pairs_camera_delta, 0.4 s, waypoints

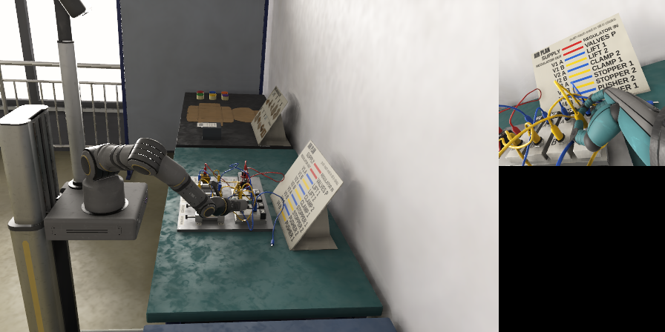R -26 138 1583, 11 2 99, 99 12 -11, 1, tips 14 29 90, 17 47 92, 6 38 52. Base. Camera 832, 6 -92 -39

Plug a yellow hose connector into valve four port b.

position x=+1 y=+4 z=+2 rotation rx=+2.7 ry=-1.8 rz=+6.0 grip=-1 thumb thumb_x=+2 thumb_y=+9 thumb_z=-4 index index_x=+0 index_y=-9 index_z=-5 middle middle_x=+0 middle_y=+0 middle_z=+0 | base forward=+0 left=+0 turn_left=+0.0
